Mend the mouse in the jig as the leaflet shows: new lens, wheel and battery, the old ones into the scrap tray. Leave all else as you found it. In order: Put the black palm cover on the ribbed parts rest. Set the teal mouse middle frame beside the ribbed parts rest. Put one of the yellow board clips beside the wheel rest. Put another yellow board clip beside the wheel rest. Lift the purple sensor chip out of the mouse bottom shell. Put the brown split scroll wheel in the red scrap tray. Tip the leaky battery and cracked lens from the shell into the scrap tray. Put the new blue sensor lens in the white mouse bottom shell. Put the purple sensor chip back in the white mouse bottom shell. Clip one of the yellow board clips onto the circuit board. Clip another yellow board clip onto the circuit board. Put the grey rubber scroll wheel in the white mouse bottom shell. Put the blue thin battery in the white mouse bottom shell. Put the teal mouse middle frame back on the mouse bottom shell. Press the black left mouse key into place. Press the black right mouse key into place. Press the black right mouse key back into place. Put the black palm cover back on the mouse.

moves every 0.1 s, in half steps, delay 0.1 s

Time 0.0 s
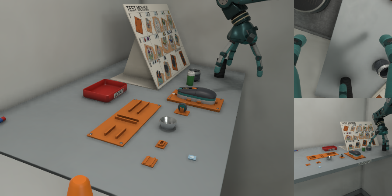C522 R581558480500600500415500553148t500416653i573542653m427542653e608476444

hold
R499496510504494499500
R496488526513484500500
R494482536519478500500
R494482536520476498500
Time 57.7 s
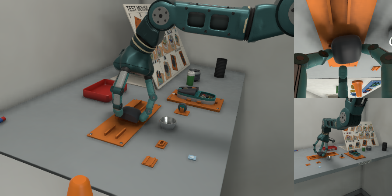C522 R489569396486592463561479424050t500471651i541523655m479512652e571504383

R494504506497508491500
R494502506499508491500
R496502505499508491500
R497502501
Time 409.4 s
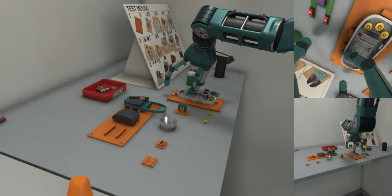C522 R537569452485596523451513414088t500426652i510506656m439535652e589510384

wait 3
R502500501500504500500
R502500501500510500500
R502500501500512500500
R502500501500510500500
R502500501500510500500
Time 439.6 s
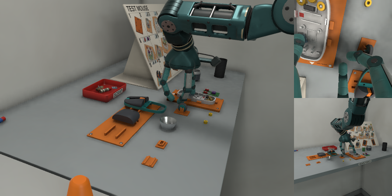C522 R526572433500600500436500423063t500413652i514508653m486508653e572504389

R494500506t500495497
R494502506t500498498
hold
Rt500497497
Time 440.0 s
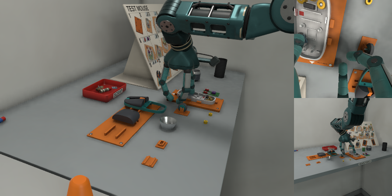C522 R525572433500600500436500423063t500413651i514508653m486508653e572503389

R497500503t500496497
Rt500494497
Rt500496499
Rt500502502
Rt500506504
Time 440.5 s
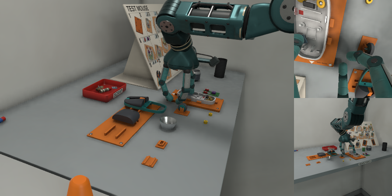C522 R525572433500600500436500423063t500413650i514508653m486508653e571503390

Rt500506504
hold
Rt500499500
Rt500494498
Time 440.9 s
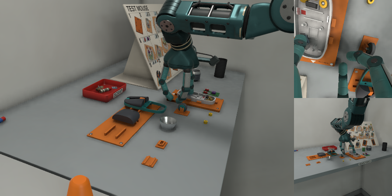C522 R525572434500600500436500423061t500416654i514508653m486508653e571503390

Rt500493496
R497500501t500497498
R501490504t500498498
R504480508t500498498
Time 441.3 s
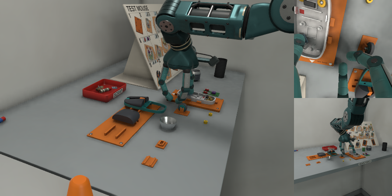C522 R525572433500600500436500423063t500413652i514508653m486508653e571503389

R507478511t500497497
R509480511500498500500t500500499
R510482514500490500500t500501501
R511486516500482500500t500502502
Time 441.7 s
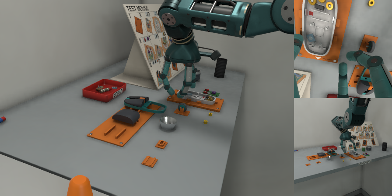C522 R526567436499600500437500422064t500412650i514508653m486508653e573504390

R515490520502478501500
R516492522501478503500
R515494524501476503500
R515496524502476501500
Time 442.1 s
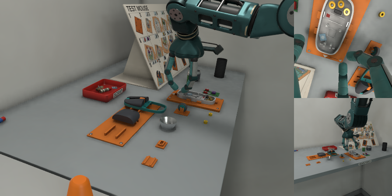C522 R529565440499600500449500414063t500414652i514508653m486508653e577505389

R516498522504478501500
R516500522504478501500
R516502520502478501500
R516502520501478503500
